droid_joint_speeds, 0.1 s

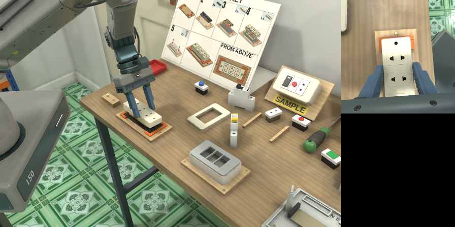R joints -6 57 53 123 -80 67 -22, 380 241 54, 21 -32 -92, -70 -71 8, 46. Torso joints 567. Camera 551 -530 636, -10 79 -61, 99 5 -9

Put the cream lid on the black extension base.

[-0.22, 0.07, -0.15, -0.03, -0.13, 0.12, 0.18, 0.64, 0.000]
